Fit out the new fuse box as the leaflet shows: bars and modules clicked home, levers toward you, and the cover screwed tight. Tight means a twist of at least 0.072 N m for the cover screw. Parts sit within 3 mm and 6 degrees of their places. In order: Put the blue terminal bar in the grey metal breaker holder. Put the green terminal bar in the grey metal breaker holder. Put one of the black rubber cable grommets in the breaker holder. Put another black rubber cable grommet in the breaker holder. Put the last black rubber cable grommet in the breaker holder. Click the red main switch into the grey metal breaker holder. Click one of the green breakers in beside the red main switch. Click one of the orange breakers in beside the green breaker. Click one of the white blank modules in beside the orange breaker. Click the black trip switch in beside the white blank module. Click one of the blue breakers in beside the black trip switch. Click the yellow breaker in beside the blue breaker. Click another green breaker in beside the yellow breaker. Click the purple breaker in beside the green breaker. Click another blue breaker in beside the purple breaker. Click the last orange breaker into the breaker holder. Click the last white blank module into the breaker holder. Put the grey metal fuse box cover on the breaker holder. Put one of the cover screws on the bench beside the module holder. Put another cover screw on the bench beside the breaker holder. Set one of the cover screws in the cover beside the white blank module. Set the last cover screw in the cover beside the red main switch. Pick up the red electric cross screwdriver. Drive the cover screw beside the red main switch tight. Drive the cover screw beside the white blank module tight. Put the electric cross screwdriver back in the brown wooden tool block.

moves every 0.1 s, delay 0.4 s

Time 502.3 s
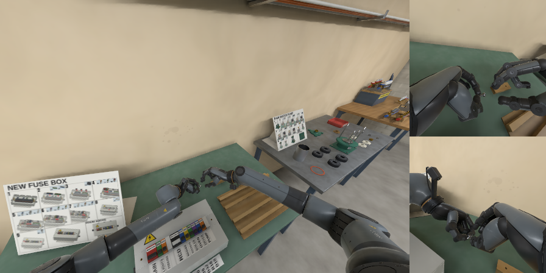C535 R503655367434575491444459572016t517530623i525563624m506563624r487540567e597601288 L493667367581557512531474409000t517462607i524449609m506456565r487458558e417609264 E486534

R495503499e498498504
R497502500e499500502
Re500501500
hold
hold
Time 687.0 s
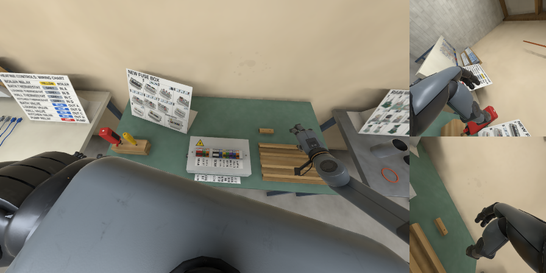C563 R609643320528583549474458587060t517509624i527585625m506585625r487540567e624567206 L379638296506493600600505494069t517496624i527411625m506411625r484411621e379563241 E517563

hold
hold
hold
hold
hold
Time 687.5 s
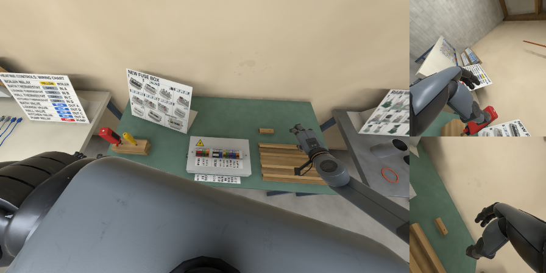C563 R609643320528583549474458587060t517509624i527585625m506585625r487540567e624567206 L379638296506493600600505494069t517496624i527411625m506411625r484411621e379563241 E517563

done
